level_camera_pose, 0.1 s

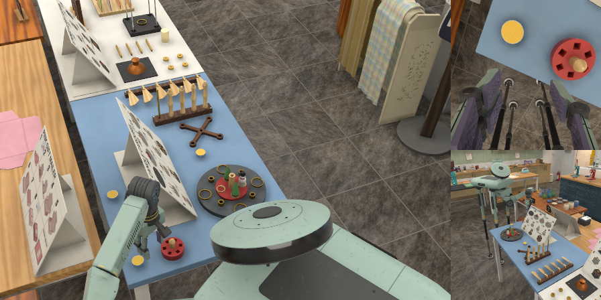R -190 1302 931, 1 100 0, 67 -1 75, 55. Base. Camera 1430, 2 70 72, 100 -2 0
R452826483501600500567499575055 B500500500

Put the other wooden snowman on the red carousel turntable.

R444826482500600500565500576055
